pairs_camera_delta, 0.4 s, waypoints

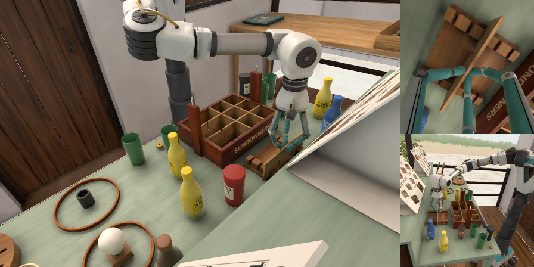R 261 42 728, 10 80 60, -67 -39 63, 0, tips 0 -8 198, 2 4 198, -5 4 198. Base. Camera 566, -9 -79 -60

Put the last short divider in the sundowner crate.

position x=-13 y=-70 z=-49 rotation rx=+0.1 ry=+1.3 rz=+0.9 grip=+51 thumb thumb_x=+0 thumb_y=+31 thumb_z=-15 index index_x=-35 index_y=-24 index_z=-23 middle middle_x=+35 middle_y=-22 middle_z=-22 | base forward=+0 left=+0 turn_left=+0.0
